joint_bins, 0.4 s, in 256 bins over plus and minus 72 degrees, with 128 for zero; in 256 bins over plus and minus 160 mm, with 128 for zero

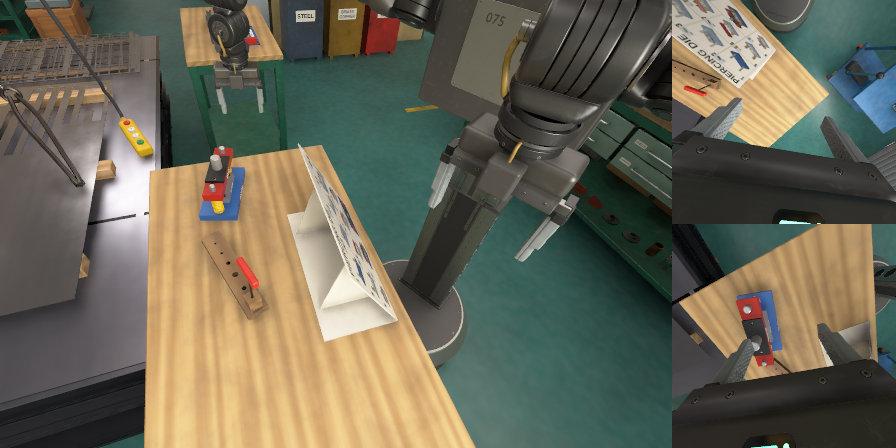R joints 117 85 -122 106 -84 1 60, 360 -583 1120, 0 1 -100, -77 63 0, 90. L joints 123 17 -102 96 -85 31 168, 510 132 1336, -1 0 -100, 0 100 0, 110. Torso joints 932. Base. Camera 844 169 1635, -52 -40 -76, -67 74 6

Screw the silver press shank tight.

done
